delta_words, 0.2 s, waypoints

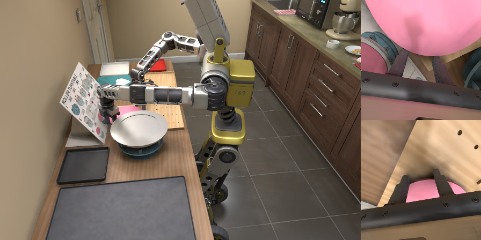R -232 883 1296, -1 100 -1, 79 0 -62, 50. L -363 882 1129, 1 100 2, 79 0 -62, 50. Base. Camera 921, 0 60 80, 100 0 0

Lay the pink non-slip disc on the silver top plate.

R left 2 up 2 near 2 tipaway 0 L right 2 up 1 away 2 tipaway 0 close 1 B500500500
